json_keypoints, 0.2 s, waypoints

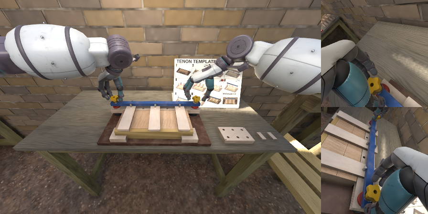R 762 -99 131, 1 1 -100, 12 99 1, 53, tips 21 21 153, 30 95 154, 6 95 154. L 703 323 130, 0 0 -100, -28 -96 0, 52, tips 21 -22 153, 30 -94 155, 5 -95 154. Camera 265 13 424, 79 12 -60, 15 -99 0
{"right": {"points": [761.2, -100.3, 250.9, 757.6, -135.7, 130.6, 766.4, -63.3, 131.2], "thumb": [20.9, 21.4, 153.0], "index": [30.1, 94.6, 154.1], "middle": [6.0, 94.9, 153.9]}, "left": {"points": [702.6, 323.0, 250.1, 692.9, 287.8, 130.2, 712.9, 357.4, 130.0], "thumb": [21.5, -21.9, 153.2], "index": [29.5, -94.4, 154.5], "middle": [5.2, -94.8, 154.1]}}

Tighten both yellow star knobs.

{"right": {"points": [760.6, -98.6, 250.3, 756.3, -134.9, 130.3, 764.4, -62.7, 130.2], "thumb": [21.1, 21.7, 153.0], "index": [30.1, 94.4, 154.1], "middle": [6.2, 95.3, 153.9]}, "left": {"points": [701.8, 323.1, 250.6, 691.8, 288.4, 130.6, 711.6, 358.1, 130.6], "thumb": [21.6, -21.9, 153.2], "index": [29.8, -95.1, 154.6], "middle": [5.2, -95.5, 154.1]}}
